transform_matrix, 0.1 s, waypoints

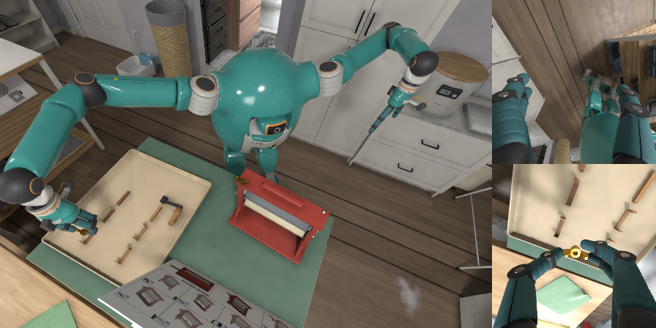R 386 -641 124, 0 0 -100, 22 98 0, 30, tips 0 -25 145, 12 17 145, -12 28 147. L 240 420 182, 0 0 -100, 42 -91 0, 126, tips 0 75 145, 12 -74 147, -12 -74 147. Base. Camera 727 -286 782, -55 19 -81, 26 96 5
right matrix: -0.976 0.218 0.001 0.386 0.218 0.976 -0.003 -0.641 -0.002 -0.002 -1.000 0.124; gripper: 0.030; thumb: 0.000 -0.025 0.145; index: 0.012 0.017 0.145; middle: -0.012 0.028 0.147
left matrix: 0.906 0.424 0.000 0.240 0.424 -0.906 -0.002 0.420 -0.001 0.002 -1.000 0.182; gripper: 0.126; thumb: 0.000 0.075 0.145; index: 0.012 -0.074 0.147; middle: -0.012 -0.074 0.147
base: 0.000 0.000 0.000

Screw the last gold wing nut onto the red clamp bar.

right matrix: -0.999 0.049 0.000 0.375 0.049 0.999 0.003 -0.593 0.000 0.003 -1.000 0.168; gripper: 0.016; thumb: 0.000 -0.016 0.143; middle: -0.012 0.016 0.144
left matrix: 0.907 0.421 -0.003 0.240 0.421 -0.907 0.000 0.420 -0.002 -0.001 -1.000 0.182
